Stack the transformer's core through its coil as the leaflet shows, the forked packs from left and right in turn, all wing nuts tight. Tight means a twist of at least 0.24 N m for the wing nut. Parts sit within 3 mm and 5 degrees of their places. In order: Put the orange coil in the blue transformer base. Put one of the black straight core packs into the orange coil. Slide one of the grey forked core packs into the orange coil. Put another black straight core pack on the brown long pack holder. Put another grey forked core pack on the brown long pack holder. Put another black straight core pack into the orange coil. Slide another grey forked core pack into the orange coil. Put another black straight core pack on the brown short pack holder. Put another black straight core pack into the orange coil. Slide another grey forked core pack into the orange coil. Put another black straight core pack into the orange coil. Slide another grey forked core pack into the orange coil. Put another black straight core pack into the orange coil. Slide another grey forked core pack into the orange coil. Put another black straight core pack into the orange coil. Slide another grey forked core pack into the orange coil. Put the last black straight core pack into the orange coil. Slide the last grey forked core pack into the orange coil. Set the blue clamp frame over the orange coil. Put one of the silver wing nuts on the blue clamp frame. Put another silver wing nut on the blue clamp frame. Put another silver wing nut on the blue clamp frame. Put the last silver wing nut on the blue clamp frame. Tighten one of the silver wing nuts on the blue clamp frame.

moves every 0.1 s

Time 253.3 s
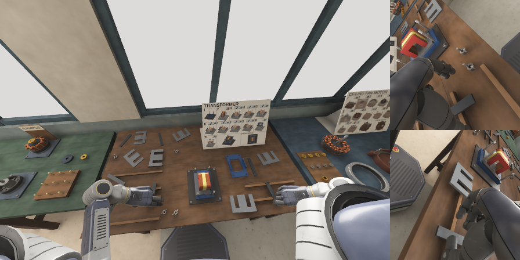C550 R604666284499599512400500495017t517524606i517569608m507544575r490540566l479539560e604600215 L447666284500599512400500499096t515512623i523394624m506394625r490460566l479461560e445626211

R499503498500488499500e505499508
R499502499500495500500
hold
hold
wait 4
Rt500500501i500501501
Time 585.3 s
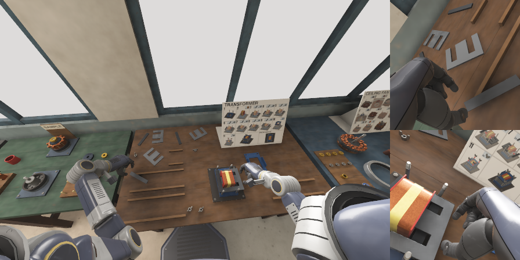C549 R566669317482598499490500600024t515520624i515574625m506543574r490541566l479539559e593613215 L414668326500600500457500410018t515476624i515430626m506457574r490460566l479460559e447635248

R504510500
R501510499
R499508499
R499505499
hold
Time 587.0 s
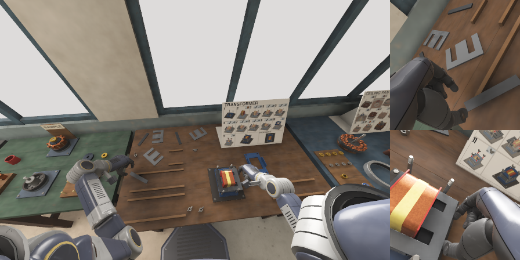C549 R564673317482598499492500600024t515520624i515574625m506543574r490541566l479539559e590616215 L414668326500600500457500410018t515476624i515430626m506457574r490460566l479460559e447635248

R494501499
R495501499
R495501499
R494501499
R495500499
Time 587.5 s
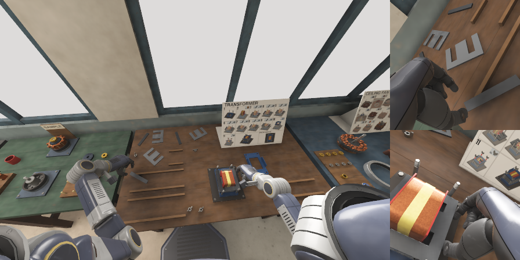C549 R561674317482598499492500600024t515520624i515574625m506543574r490541566l479539559e589617215 L414668326500600500457500410018t515476624i515430626m506457574r490460566l479460559e447635248

R495500499
R495500498
R496500498
R498501499t501500500
R498501499
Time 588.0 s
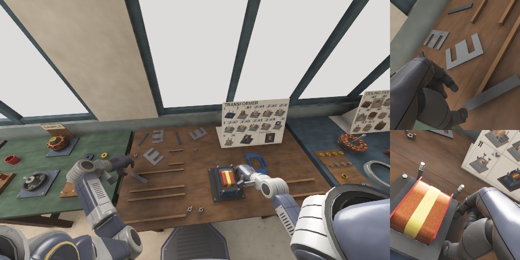C549 R559673316482598499492500600024t515520624i515574625m506543574r490541566l479539559e588617215 L414668326500600500457500410018t515476624i515430626m506457574r490460566l479460559e447635248

hold
Ri499499500
hold
hold
R511498499
R524494499t502500500
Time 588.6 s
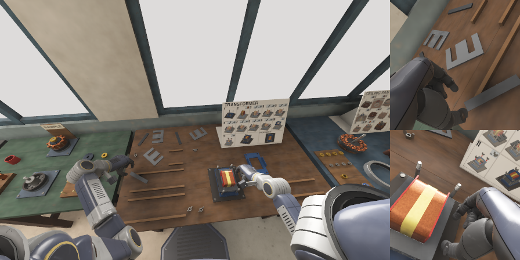C549 R562673316482598499492500600024t515520624i515574625m506543574r490541566l479539559e589617215 L414668326500600500457500410018t515476624i515430626m506457574r490460566l479460559e447635248

R535493499t501500500e520484497
R543493497t499500500e525479497
R546493497t499500500
R545492497
R544491496e511486497
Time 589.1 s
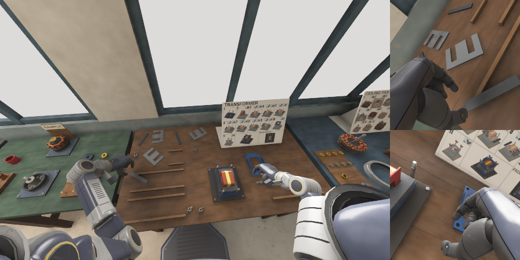C549 R585668315482598499492500600024t515520624i515574625m506543574r490541566l479539559e600606213 L414668326500600500457500410018t515476624i515430626m506457574r490460566l479460559e447635248

R544492495e503494496
R541492496e500499498
R536492496e497504501
R527495497e498503502
R518498497
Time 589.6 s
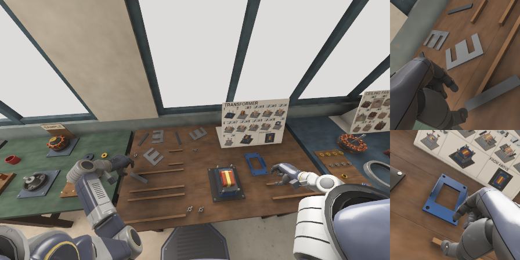C549 R604664314482598499492500600024t515520624i515574625m506543574r490541566l479539559e600606213 L414668327500600500457500410018t515476624i515430626m506457574r490460566l479460559e447635248

R509500498
hold
hold
hold
hold
L499504498503500499500i500501500
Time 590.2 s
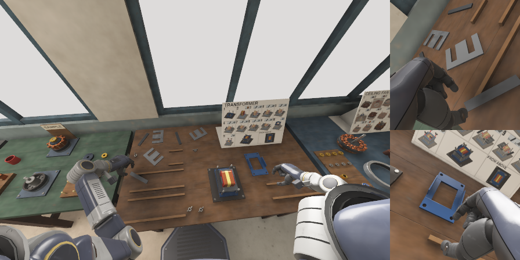C549 R606664313482598499492500600024t515520624i515574625m506543574r490541566l479539559e600606214 L414668327500600501457501410018t515476624i515430626m506457574r490460566l479460559e447635248

L498507496505501497500
L498510495507501496500
L498512496509501496500
L497513496510500496500
L497513495510500495500
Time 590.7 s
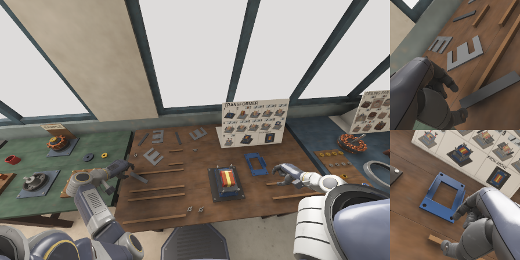C549 R606664313482598499492500600024t515520624i515574625m506543574r490541566l479539559e600606214 L413674325508598516456518412017t515476624i515431626m506457574r490460566l479460559e449635244

L498509497507501496500
L499506498504501498500
hold
L500502499501500500500
hold
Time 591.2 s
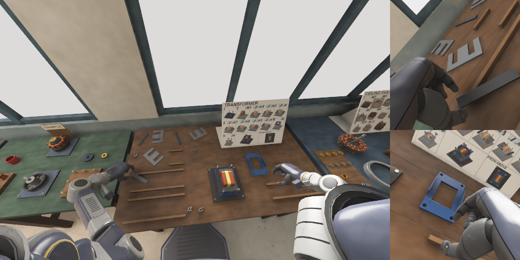C549 R606664313482598499492500600024t515520624i515574625m506543574r490541566l479539559e600606214 L413676325511597522456524414017t515476624i515431626m506457574r490460566l479460559e449635243

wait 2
L500502499
L500504500
L500505500
L500506501
L500506501
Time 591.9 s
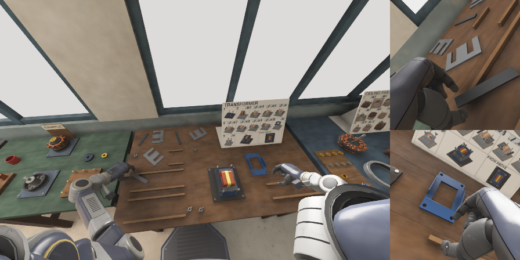C549 R606664313482598499492500600024t515520624i515574625m506543574r490541566l479539559e600606214 L413678325511597522456524414017t515476624i515431626m506457574r490460566l479460559e449635243

L500505501499500500500
L501505501
L501506500
L500505499
L499503499
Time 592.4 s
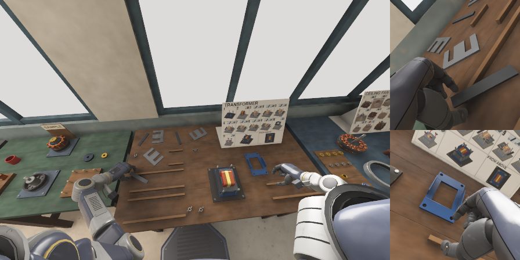C549 R606664313482598499492500600024t515520624i515574625m506543574r490541566l479539559e600606214 L414680326511597521456523413017t515476624i515431626m506457574r490460566l479460559e449635243

hold
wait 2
Lt500495500i500507500
hold
Lt500495500i500507500
Lt500495500i501507500
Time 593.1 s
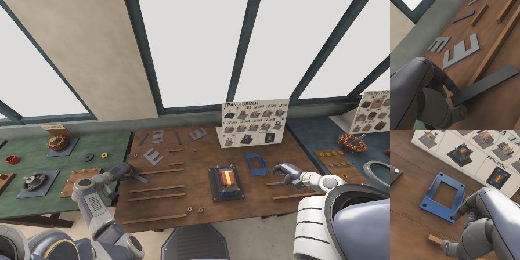C549 R606664313482598499492500600024t515520624i515574625m506543574r490541566l479539559e600606214 L413680326511597521456523413010t515471624i515437626m506457574r490460566l479460559e449635244

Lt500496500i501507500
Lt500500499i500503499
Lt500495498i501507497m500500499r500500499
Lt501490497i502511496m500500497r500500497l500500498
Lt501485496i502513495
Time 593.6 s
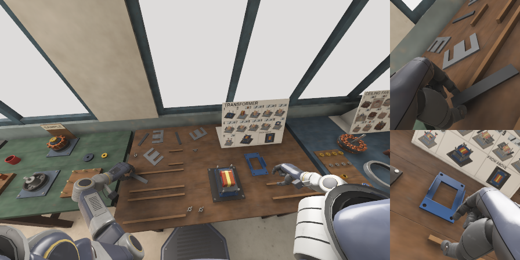C549 R606664313482598499492500600024t515520624i515574625m506543574r490541566l479539559e600606214 L413680326511597521456523413007t515471624i516441625m506456573r490460565l479460559e449635243

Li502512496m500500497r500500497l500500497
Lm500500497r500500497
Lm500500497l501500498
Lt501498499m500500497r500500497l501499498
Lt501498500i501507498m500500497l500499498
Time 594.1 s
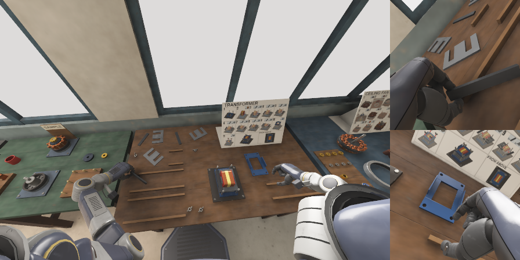C549 R606664313482598499492500600024t515520624i515574625m506543574r490541566l479539559e600606214 L413680326511597521456523413000t515460621i517448623m506456569r491460561l479460555e449635243

Lm500500497r500500497l500500498
Lt500499500i501505498m500500499r500500499
Lt500503501i500497500m500500502r500500502l500500502
Lt500509502i499489501m500500505r500500504l500501504
Lt499511502i498487502m500500504r500501504l500501503
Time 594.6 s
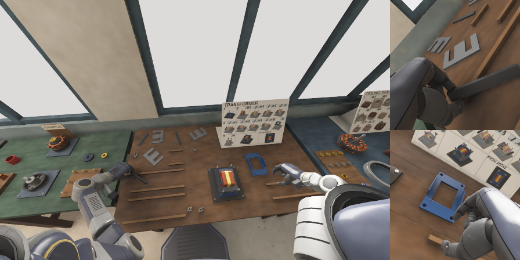C549 R606664313482598499492500600024t515520624i515574625m506543574r490541566l479539559e600606214 L413680326511597521456523413000t515464623i517446623m507456569r491460561l479460555e449635243

Lt500510501i498487502r499500502
Lt500505501m500500502r499500502l500500502
Lt500501500i499498500m500500502r500500502
Li500501500m500500502r500500502
Lt500504500i500496500m500500502r500500502l500500502
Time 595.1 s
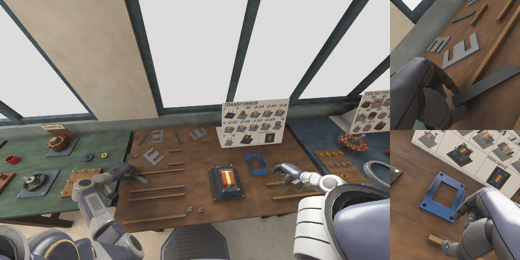C549 R606664313482598499492500600024t515520624i515574625m506543574r490541566l479539559e600606214 L413680326511597521456523413012t515472624i515434625m507456573r490461565l479461558e449635243

Lr500499501
Lr500499501
hold
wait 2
L500501498
hold
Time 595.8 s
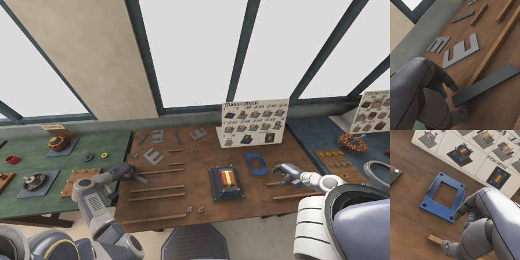C549 R606664313482598499492500600024t515520624i515574625m506543574r490541566l479539559e600606214 L414680326511597521456523413019t515477624i515430625m507456574r490460566l478461560e449635243

hold
hold
L499500499
hold
L499500499
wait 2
Lt500495500i500504500
Lt500494500i500505500
Lt500494500i500505500
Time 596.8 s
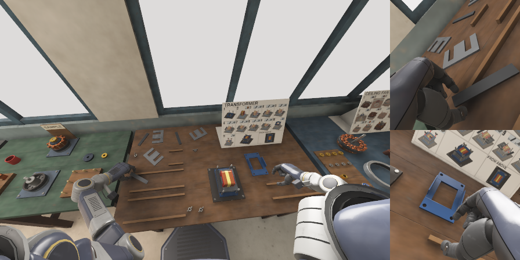C549 R606664313482598499492500600024t515520624i515574625m506543574r490541566l479539559e600606214 L413680326511597521456523413012t515472624i515433625m507456574r490460566l478461560e449635243

Lt500495500i500505500
Lt500496500i500505500
Lt500496500i501505500
Lt500501500i501506500
Lt500496499i500505499l501500499
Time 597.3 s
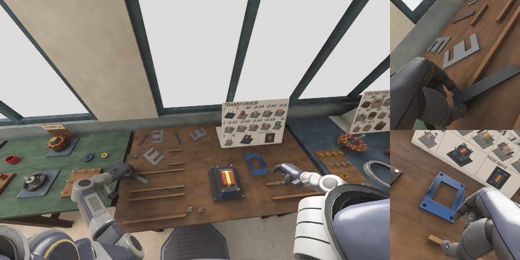C549 R606664313482598499492500600024t515520624i515574625m506543574r490541566l479539559e600606214 L413680326511597521456523413007t515470625i516438626m507456574r490460566l478461560e449635243

Lt501490497i501509497m500500497r500500497l501500497
Lt501485495i502511495
Li502511496m500500497r500500497
Lt501486496i502513496m500500497r500500497l501500497
Lm500500497
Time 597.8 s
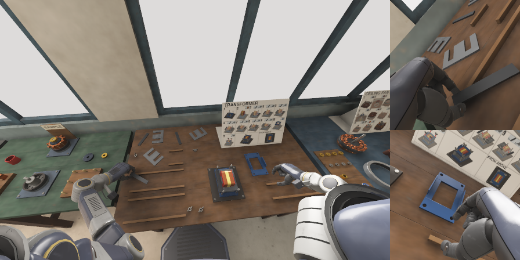C549 R606664313482598499492500600024t515520624i515574625m506543574r490541566l479539559e600606214 L413680326511597521456523413005t515467624i515439625m507456570r490460562l479461556e449635243

Lm500500497r500500497
Lm500500497r500500497l500500498
hold
L500498499499499501500m500500497r500499497l500500498
L501494499497499501500
L502492498496499502500m500500497l500499499
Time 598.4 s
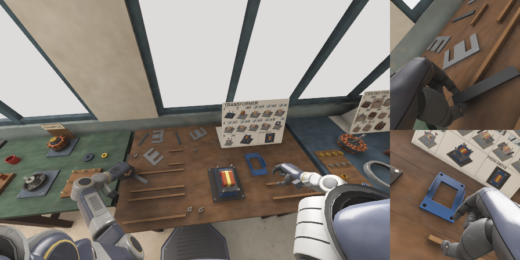C549 R606664313482598499492500600024t515520624i515574625m506543574r490541566l479539559e600606214 L414678325509598518457520412005t515468624i515439626m507456565r491459557l479461552e449635243

L503490499495499502500
L504490498495499502500m500499498r499499499l500499499
L504490499495499503500
L505491498494499503500
L505490498494498502500r500498499l500499499
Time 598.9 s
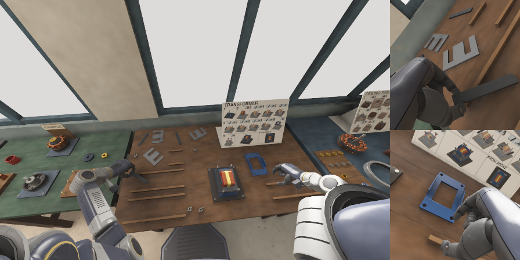C549 R606664313482598499492500600024t515520624i515574625m506543574r490541566l479539559e600606214 L416673324504600508458509410006t515468624i515439626m507455563r490458556l478459551e450635242

L505490498495498502500
L505491498495499503500
L506492497496499502500
L507491497497499501500
L507492497
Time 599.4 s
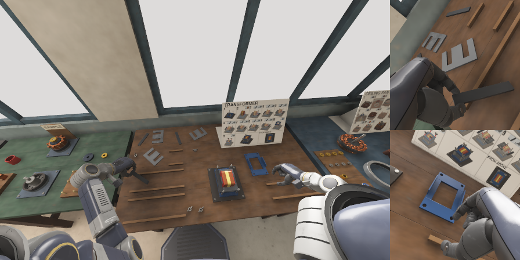C549 R606664313482598499492500600024t515520624i515574625m506543574r490541566l479539559e600606214 L419667323500600500460500408006t515468624i515439626m507455563r490457556l478458551e450635242

L506492497
L506493497
L507493496
L508493496
L508494496
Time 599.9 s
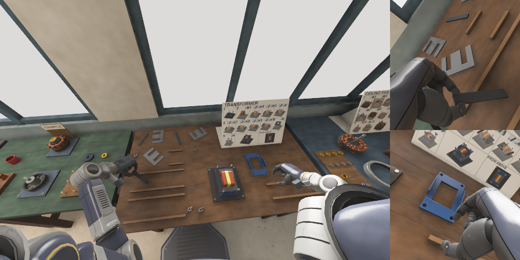C549 R606664313482598499492500600024t515520624i515574625m506543574r490541566l479539559e600606214 L423663322500600500460500408006t515468624i515439626m507455563r490457556l478458551e450635239

L508494495
L508495495
L507494496
L506493496
L505492497
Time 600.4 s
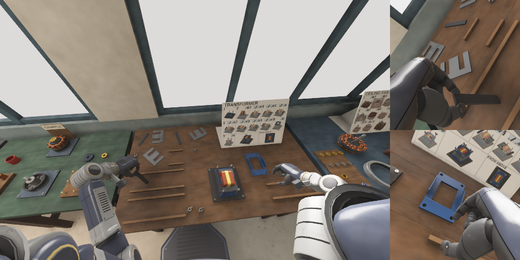C549 R606664313482598499492500600024t515520624i515574625m506543574r490541566l479539559e600606214 L428659320500600500460500408006t515468624i515439626m507455563r490457556l478458551e451635237

L504493497
L502495497
L501497498
L500498499
hold
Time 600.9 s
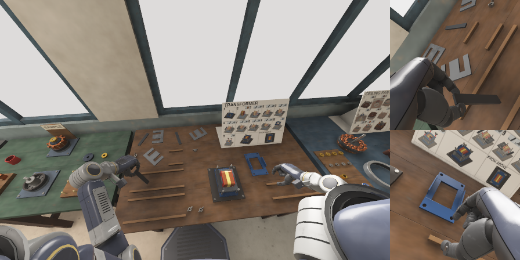C549 R606664313482598499492500600024t515520624i515574625m506543574r490541566l479539559e600606214 L429656319500600500460500408006t515468624i515439626m507455563r490457556l478458551e451635236

hold
hold
hold
hold
hold
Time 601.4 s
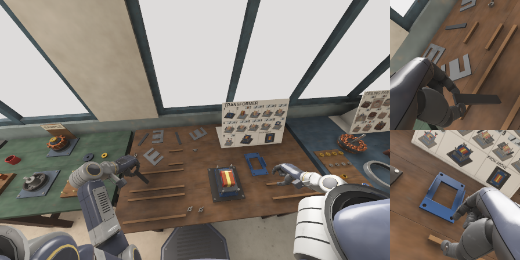C549 R606664313482598499492500600024t515520624i515574625m506543574r490541566l479539559e600606214 L429657319500600500460500408006t515468624i515439626m507455563r490457556l478458551e451635236

hold
hold
L503494498500503500500
L507488498500505500500
L514485498500508500500
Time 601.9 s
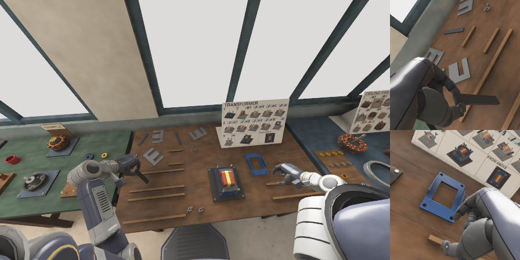C549 R606664313482598499492500600024t515520624i515574625m506543574r490541566l479539559e600606214 L431653319500600500455500411006t515468624i515439626m507455563r490457556l478458551e451635238

L520485498500510500500t502487496
L524488497500510500500
L527491497500510499500
L529493496500511499500
L528494496501511499500
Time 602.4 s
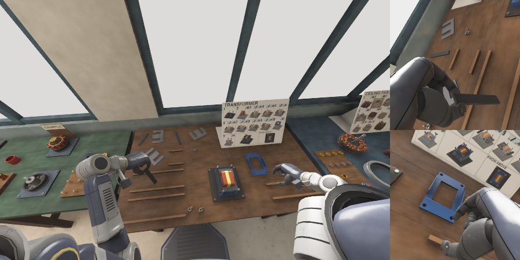C549 R606664313482598499492500600024t515520624i515574625m506543574r490541566l479539559e600606214 L446647318500600501438500422006t515468624i515439626m507455563r490457556l478458551e450635238

L528495496500511499500
L529494496500511500500
L529493496501510500500
L529493496500510499500
L528494497500511499500
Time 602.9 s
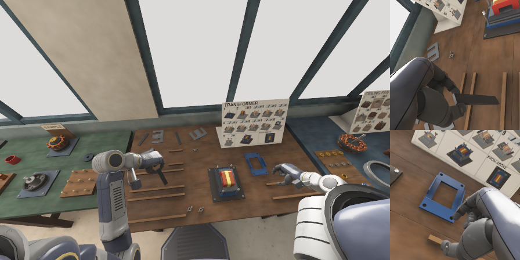C549 R606664313482598499492500600024t515520624i515574625m506543574r490541566l479539559e600606214 L462643316500600501423501436006t515468624i515439626m507455563r490457556l478458551e449636239

L527494497500511499500
L527494496500510499500
L527495495500510499500
L527495495500511500500
L527494496501511500500
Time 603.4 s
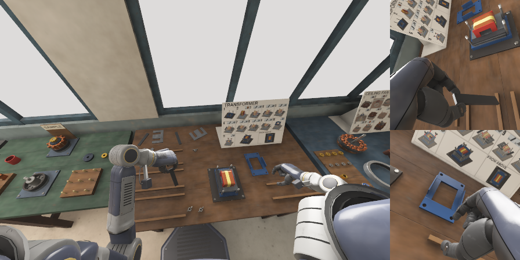C549 R606664313482598499492500600024t515520624i515574625m506543574r490541566l479539559e600606214 L477640314501600501412501453006t515468624i515439626m507455563r490457556l478458551e448635244

L528494498501509499500
L529495498500508499500
L529496499500508499500
L528496499500507499500
L528496499500506500500
